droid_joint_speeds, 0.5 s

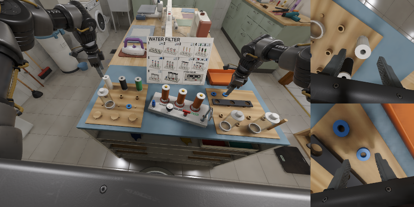R joints 97 28 -127 50 -67 26 -131, 655 -417 938, 1 1 -100, 91 -41 0, 52. L joints 110 25 -134 59 -68 34 -126, 654 377 1032, 0 0 -100, 94 35 0, 66. Torso joints 773. Camera 124 6 1460, 59 5 -80, 9 -100 0

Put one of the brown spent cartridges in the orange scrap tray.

[0.29, 0.28, 0.28, 0.64, -0.07, -0.02, 0.06, 0.49, 0.00, 0.00, 0.00, -0.01, 0.00, 0.00, 0.00, 0.40, 0.000]
